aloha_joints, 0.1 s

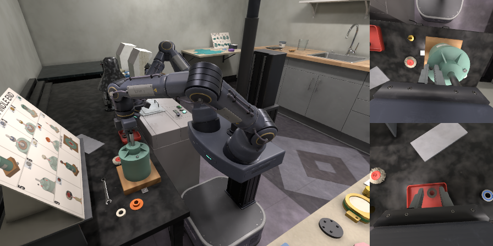R joints 68 36 57 121 -101 30 58, 475 -337 813, 54 0 -84, 0 -100 0, 40. L joints -15 54 32 72 -42 78 -125, 499 -48 916, 0 0 -100, -1 100 0, 13. Torso joints 439. Base. Camera 609 622 1366, -41 -77 -49, -88 48 0
[-0.266, 0.935, 0.566, 1.261, -0.731, 1.368, -2.179, 0.12, 1.184, 0.631, 0.989, 2.110, -1.771, 0.520, 1.007, 0.36, 0.439, 0.000, 0.000, 0.000]

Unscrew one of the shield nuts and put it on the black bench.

[-0.266, 0.938, 0.567, 1.256, -0.731, 1.372, -2.190, 0.12, 1.184, 0.631, 0.989, 2.110, -1.771, 0.520, 1.007, 0.36, 0.439, 0.000, 0.000, 0.000]
